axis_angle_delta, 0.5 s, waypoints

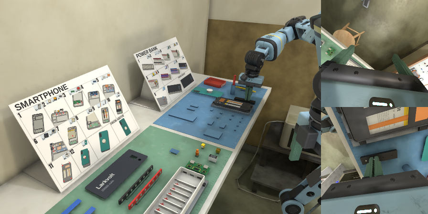R 296 -395 848, 0 0 -100, 94 -35 0, 3. L 290 389 1041, 0 0 -100, -25 97 0, 110. Base. Camera 530 855 1418, 16 -87 -46, -98 -17 0

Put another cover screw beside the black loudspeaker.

right position: 0.0 0.1 1.3; gripper: 0.0
left position: 0.0 0.0 0.0
base: 0.0 0.0 0.0
